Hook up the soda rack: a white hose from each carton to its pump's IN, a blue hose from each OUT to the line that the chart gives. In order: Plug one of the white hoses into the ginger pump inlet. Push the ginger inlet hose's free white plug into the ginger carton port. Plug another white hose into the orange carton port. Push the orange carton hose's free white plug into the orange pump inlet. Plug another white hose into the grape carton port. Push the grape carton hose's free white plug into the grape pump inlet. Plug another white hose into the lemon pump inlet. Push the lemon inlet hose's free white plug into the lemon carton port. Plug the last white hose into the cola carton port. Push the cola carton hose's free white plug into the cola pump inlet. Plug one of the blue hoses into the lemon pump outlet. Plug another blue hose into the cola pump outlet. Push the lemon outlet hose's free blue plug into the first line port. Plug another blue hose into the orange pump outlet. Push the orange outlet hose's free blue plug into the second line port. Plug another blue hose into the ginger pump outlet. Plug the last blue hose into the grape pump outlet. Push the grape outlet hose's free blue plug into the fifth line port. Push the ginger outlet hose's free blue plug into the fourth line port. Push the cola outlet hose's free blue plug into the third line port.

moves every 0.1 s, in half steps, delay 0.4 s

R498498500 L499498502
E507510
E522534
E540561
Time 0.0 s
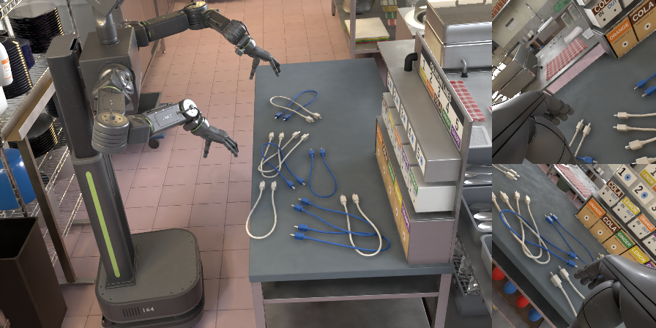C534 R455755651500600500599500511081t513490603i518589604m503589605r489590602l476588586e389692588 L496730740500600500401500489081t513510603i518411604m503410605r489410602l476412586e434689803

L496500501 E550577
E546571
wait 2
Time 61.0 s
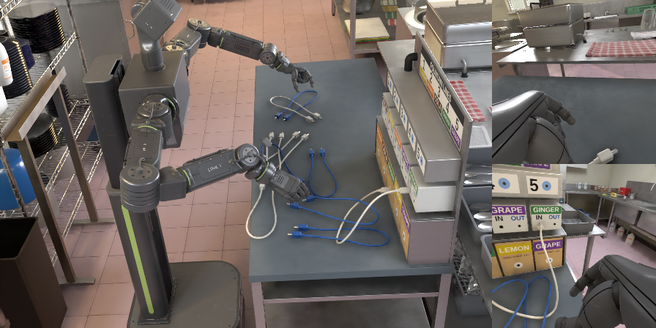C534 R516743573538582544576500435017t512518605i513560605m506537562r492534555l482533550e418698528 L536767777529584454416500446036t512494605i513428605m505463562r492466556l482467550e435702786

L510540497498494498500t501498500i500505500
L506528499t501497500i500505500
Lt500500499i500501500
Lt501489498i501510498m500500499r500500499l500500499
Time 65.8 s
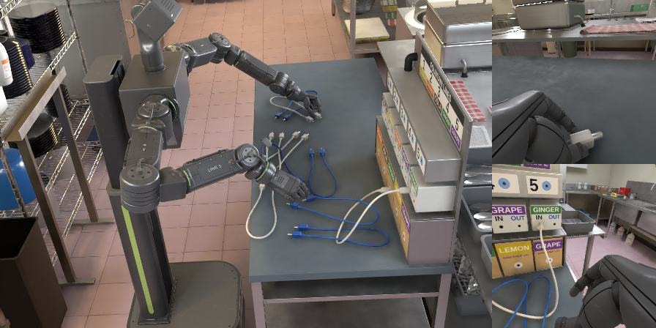C534 R516743573538582544576500435017t512518605i513560605m506537562r492534555l482533550e418698528 L546792770532582453418500443002t512471604i513448605m505463557r492467551l482467545e450715779

L505454491496494502500
L512448483493488505500
L519448476489484505500
L525452471487480508500r499499499l500499499
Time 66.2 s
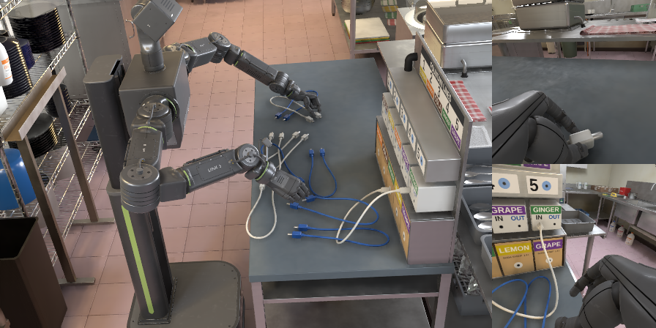C534 R516743573538582544576500435017t512518605i513560605m506537562r492534555l482533550e418698528 L546791770532582453418500443003t512471604i513448605m505463554r492466549l482467544e450714779

L526458467485480508500
L523466471487480508500
L519472476489484505500
L512480483
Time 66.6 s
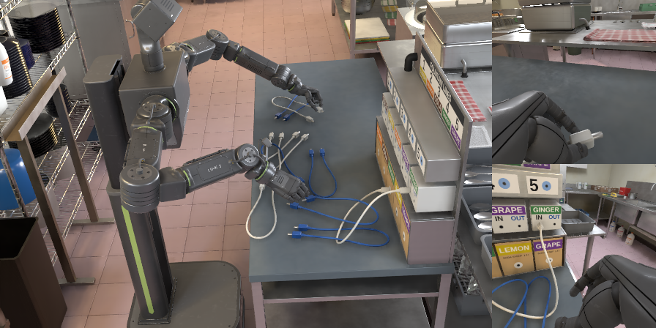C534 R516743573538582544576500435017t512518605i513560605m506537562r492534555l482533550e418698528 L548783767534581451422495438003t512471604i513448605m505462553r492466548l482466543e449712780

L507488489496494502500
hold
hold
L498498500
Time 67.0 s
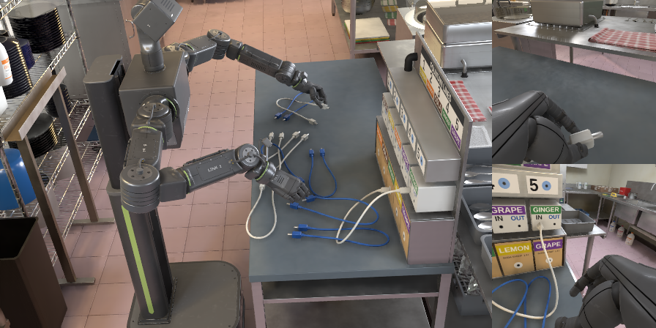C534 R516743573538582544576500435017t512518605i513560605m506537562r492534555l482533550e418698528 L552778763536578449429488431003t512471604i513448605m505462553r491465547l482465543e451711779

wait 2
B500496500
B502485500
B503470500
B505456500
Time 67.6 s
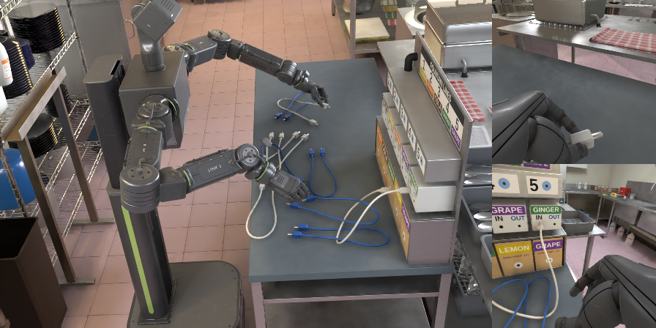C534 R516743573538582544576500435017t512518605i513560605m506537562r492534555l482533550e418698528 L553777762536578449430486430003t512471604i513448605m505462553r491465547l482465543e451711779

B506448500
B506445500
B505448500
B505456500
